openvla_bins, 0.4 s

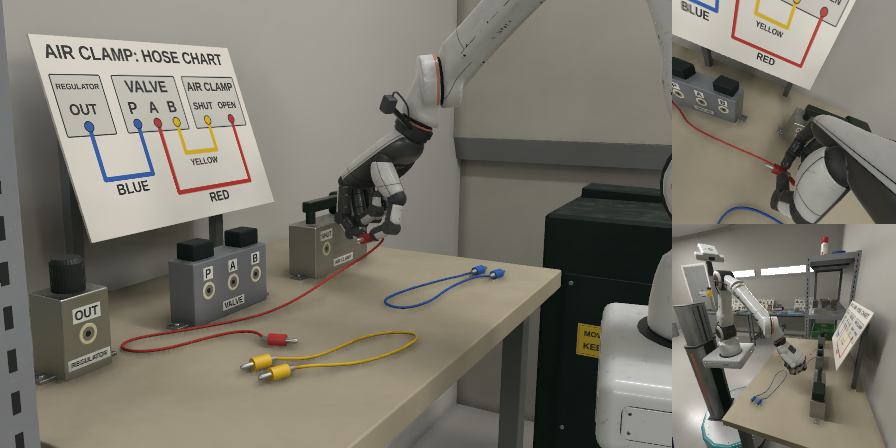R 57 32 1206, 1 100 -8, -73 6 68, 0, tips 25 50 155, 26 79 156, 9 64 89, -15 61 79, -31 60 72. Base. Camera 338, 0 -98 -19

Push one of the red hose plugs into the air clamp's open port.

141 126 152 131 185 141 0 128 128 128 128 128 128 128 128 128 128 128 128 128 128 128 128 128 128
